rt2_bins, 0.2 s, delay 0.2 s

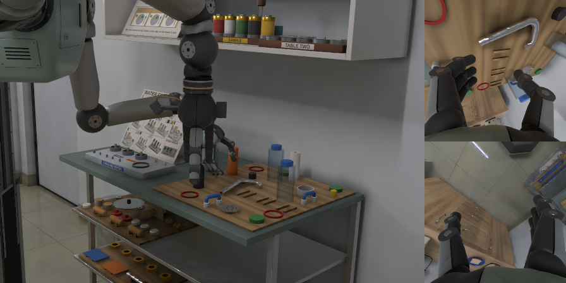R 468 -301 320, 0 0 -100, 0 100 0, 126, tips 0 -75 145, 23 74 147, 0 74 147, -23 74 147. L 530 395 124, 44 6 -90, 66 66 36, 69, tips 0 44 145, 23 -43 147, 0 -43 147, -23 -43 147. Base. Camera 518 -1309 614, -2 97 -23, 100 3 2

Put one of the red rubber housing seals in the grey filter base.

0 128 128 128 128 128 128 0 128 128 128 128 128 128 128 128 128 128 128 128 97 126 111 128 157 112 114 128 128 128 128 128 128 128 128 128 128 128 128 128 128 128
